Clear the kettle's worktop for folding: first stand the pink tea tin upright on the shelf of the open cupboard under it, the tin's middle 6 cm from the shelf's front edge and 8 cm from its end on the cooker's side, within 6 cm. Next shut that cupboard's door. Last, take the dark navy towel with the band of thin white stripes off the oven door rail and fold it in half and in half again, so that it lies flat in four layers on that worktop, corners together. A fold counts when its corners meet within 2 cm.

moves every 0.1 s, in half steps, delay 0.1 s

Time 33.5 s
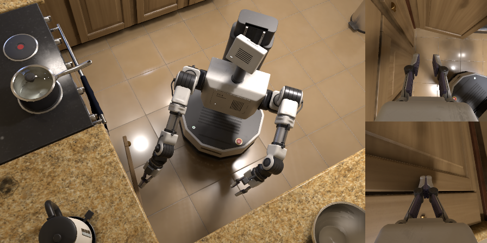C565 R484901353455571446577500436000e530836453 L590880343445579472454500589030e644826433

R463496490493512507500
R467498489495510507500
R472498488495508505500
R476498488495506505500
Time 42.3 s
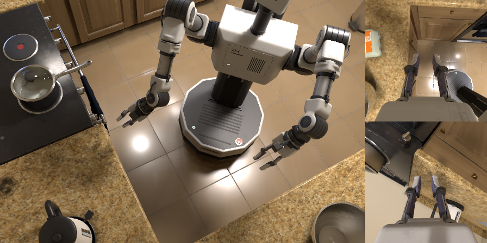C565 R465823398437577491566546441023e514733464 L589780343445579472454500589030e644726433

R459582599557484486500
R455580596555482486503
R452574592551480486500
R448568587547478483503
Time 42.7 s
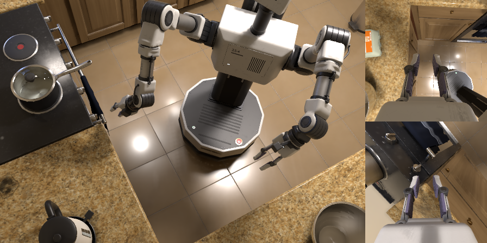C565 R455843421446583518578556474031e495742466 L589780343445579472454500589030e644726433

R445560583543476482500
R442554574539474482500
R441548568533474483500
R440542564531472481504
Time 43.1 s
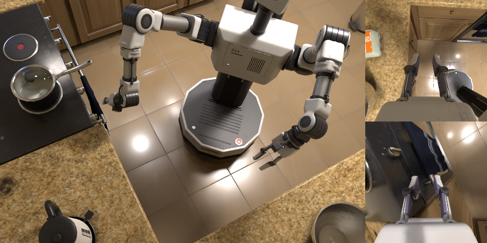C565 R445855435453582532587550501034e478754472 L589780343445579472454500589030e644726433

R438538561527470480500
R436536559525470480500
R437534557525472480500
R439532553523472479500
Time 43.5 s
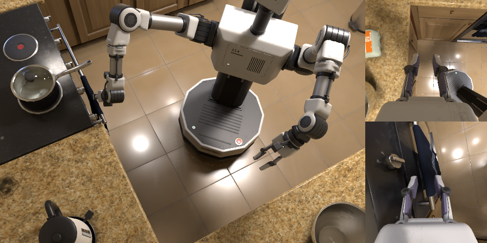C565 R430866449459582540590531531038e465766483 L589780343445579472454500589030e645726433

R462520537516482488500
R487504516507492497503
R500494502502498502503
hold
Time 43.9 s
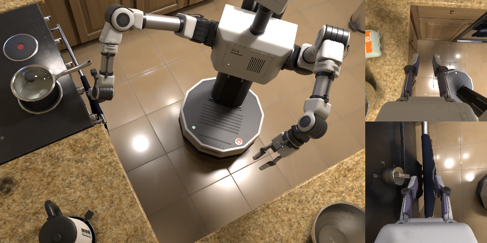C565 R422871457462581544588517545038e460772488 L589780343445579472454500589030e645726433

R500496500
hold
hold
hold
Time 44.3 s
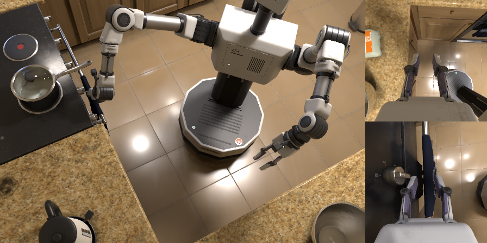C565 R422870457461581544588518545041e460772488 L589780343445579472454500589030e645726433

R499516506504500503495
R497534510508502503500
R492544511508502503500
R491540509
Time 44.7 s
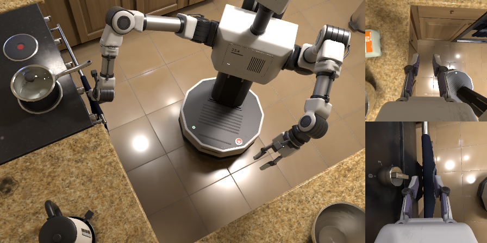C565 R421874458460579547588517545036e460774485 L589780343445579472454500589030e644726433

R491534509
R492530511
R492526513
R494520513
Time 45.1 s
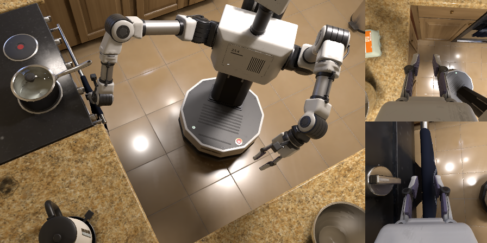C565 R419881459460578548588517545036e460779481 L589780343445579472454500589030e645726433

R497510508
hold
R502496502
R502496502500500500487
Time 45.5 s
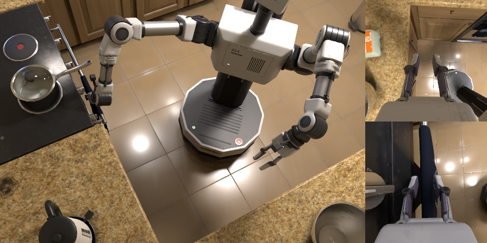C565 R418885461460578548588517545036e459781481 L589780343445579472454500589030e645726433

hold
hold
hold
hold
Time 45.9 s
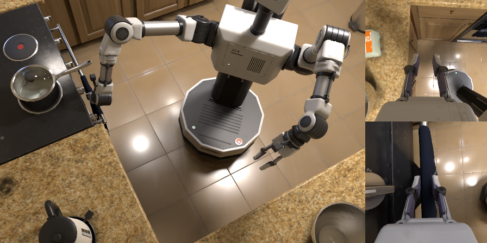C565 R418885461460578548588517545024e459781481 L589780343445579472454500589030e645726433

hold
hold
R502496500500500502496
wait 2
R502494500
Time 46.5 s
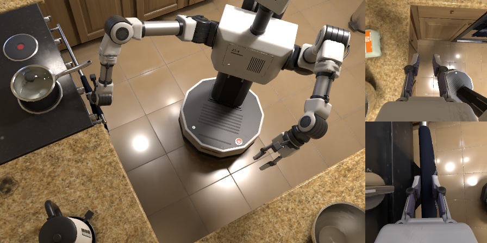C565 R418885461460578548588518545023e459781481 L589780343445579472454500589030e644726433

hold
R502490502
R504484503
R504478503
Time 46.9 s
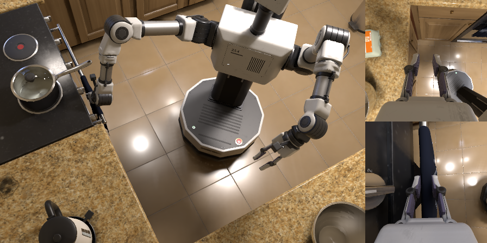C565 R418885461460578548588517545023e459781481 L589780343445579472454500589030e645726433

R506476501502500500504
R506478501
R504480501500500502490
R504480503
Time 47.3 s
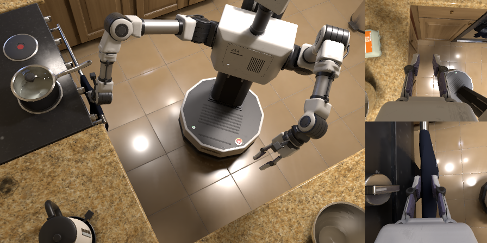C565 R418882461460578549588517545022e459779483 L589780343445579472454500589030e645726433

R504480503
R504480503
R504484501500500502490
R502494500499498504493
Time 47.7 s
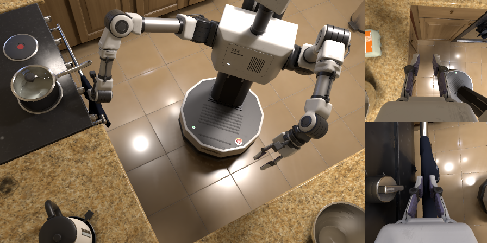C565 R419878461461578548588517544010e459778486 L590780343445579472454500589030e645726433

R502492500
R506488503500500502495
R505486505500500500500
R503488505
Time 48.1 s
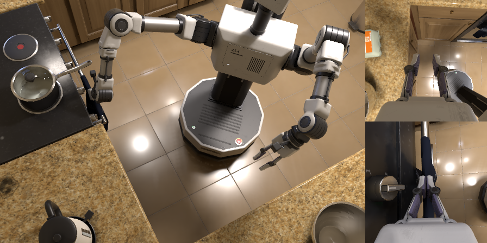C565 R419877461460578548588518545001e459777487 L589780343445579472454500589030e644726433

R502494502
hold
hold
hold
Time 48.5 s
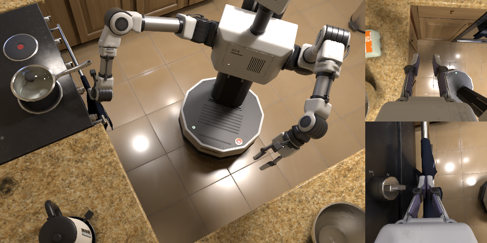C565 R419876461460578548588517545001e458777487 L589780343445579472454500589030e645726433

hold
R504496503
hold
R504496503
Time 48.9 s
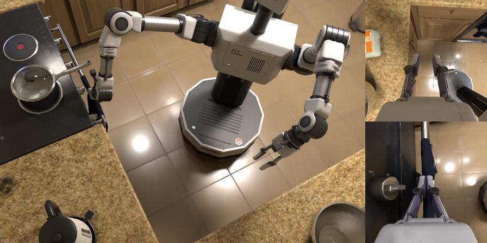C565 R419876462460578548588518545001e458777488 L589780343445579472454500589030e645726433

hold
hold
hold
hold
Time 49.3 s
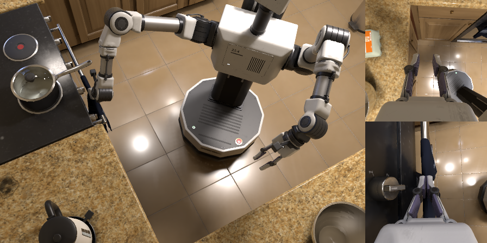C565 R419876462460578548588518545001e458777488 L589780343445579472454500589030e645726433

hold
hold
hold
hold
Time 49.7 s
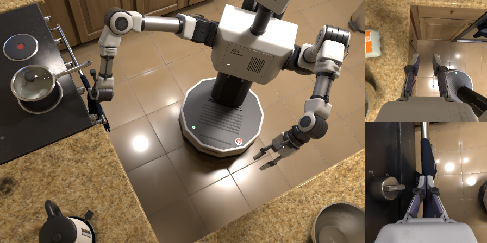C565 R419876462460578548588517545001e458777488 L589780343445579472454500589030e645726433

hold
hold
hold
hold
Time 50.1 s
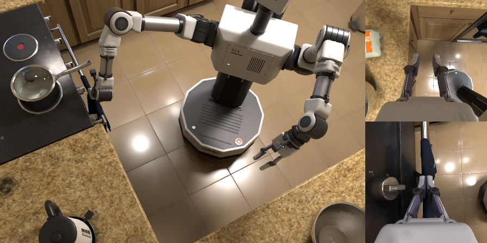C565 R419876462460578548588517545001e458777488 L589780343445579472454500589030e645726433

hold
R515476496499500506500
R526452492497500510500
R532436487494500511500
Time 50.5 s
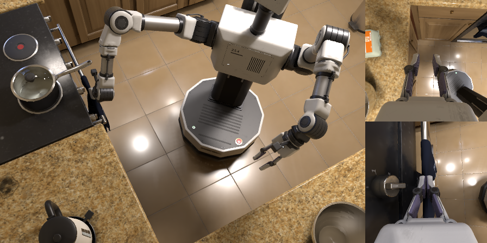C565 R421874461458577547587520545001e459776488 L589780343445579472454500589030e645726433

R533432483494500511500
R534426477494498511500
R535420473495496509500
R533420471495496509500
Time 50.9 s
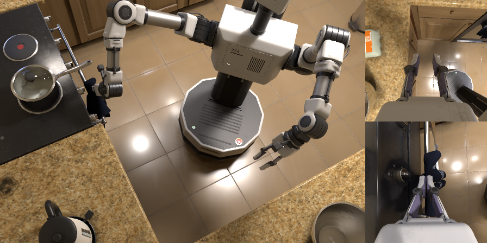C565 R427859456451576543584529545001e462767492 L589780343445579472454500589030e645726433

R531424472497498510500
R521450483
R509480495500500502500
hold
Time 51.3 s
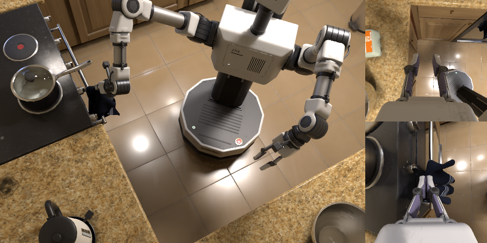C565 R432847452447574541582534546001e468757491 L590780343445579472454500589030e644726433

hold
hold
hold
R504496499
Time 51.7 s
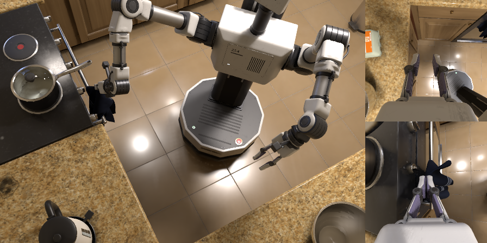C565 R432848452447574541582534546001e468757491 L589780343445579472454500589030e644726433

R504496499
hold
hold
hold
